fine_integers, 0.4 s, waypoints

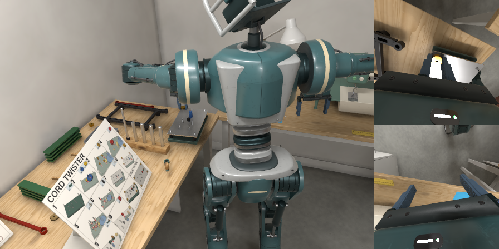R 274 -332 111, 0 0 -100, 0 100 0, 110. L 490 249 64, 0 -1 -100, -24 -97 1, 23. Base. Camera -903 210 869, 84 2 -55, -3 -100 -7
27354,-33197,11099,11,31405,10,11000,48977,24940,6353,31114,-3859,-1,2328,0,0,0

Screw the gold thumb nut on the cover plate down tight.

27353,-33196,11098,11,31405,10,11000,49043,24888,6389,31118,-3803,2,3628,-53,21,0
